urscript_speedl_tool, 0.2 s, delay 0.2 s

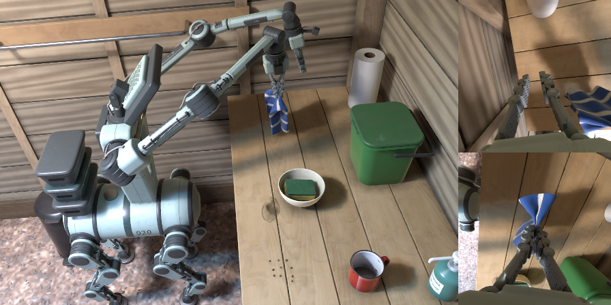R 119 919 1320, 8 99 7, 99 -8 12, 4. L 226 915 1492, 24 97 8, 13 5 -99, 22. Camera 1935, -5 67 74, 100 7 0

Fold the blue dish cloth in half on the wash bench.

speedl(in_tool([0.000, 0.000, 0.000, 0.00, 0.00, 0.00]), a=5) # right
rq_move(255) # right
speedl(in_tool([0.000, 0.000, 0.000, 0.00, 0.00, 0.00]), a=5) # left
rq_move(206) # left
